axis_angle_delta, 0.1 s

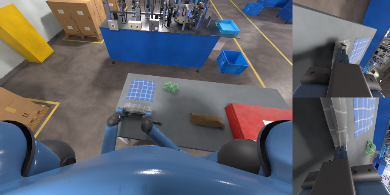R 420 -26 845, 68 -10 -72, 72 -9 69, 2. L 451 192 845, 68 -9 -73, 72 -9 69, 2. Base. Head 0 58. Camera 99 0 1616, 53 0 -85, 0 -100 0

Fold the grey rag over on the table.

right position: -1.4 0.2 -0.9; rotation: -0.14 -0.99 0.00 3.8; gripper: 0.0
left position: -1.4 0.2 -0.9; rotation: -0.08 -1.00 0.00 3.7; gripper: 0.1
base: 0.0 0.0 0.0
